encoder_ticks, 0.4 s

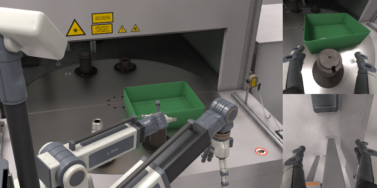R joints -26 110 162 0 -110 -64, 545 66 255, 0 0 -100, 0 100 0, 126, tips 0 -75 146, 12 74 147, -12 74 147. L joints 28 87 15 -51 -50 156, 500 570 150, 27 81 -52, 95 -30 1, 126, tips 0 75 145, 12 -74 147, -12 -74 147. Torso joints 692. Camera 55 -813 1113, 22 84 -50, 97 -25 1
1757,3299,162,2046,798,1315,126,0,-75,146,12,74,147,-12,74,147,2362,3037,15,1469,1476,3823,126,0,75,145,12,-74,147,-12,-74,147,692

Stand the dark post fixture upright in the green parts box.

1757,3299,162,2046,798,1315,126,0,-75,146,12,74,147,-12,74,147,2362,3026,14,1463,1482,3834,126,0,73,146,12,-73,147,-12,-73,147,692
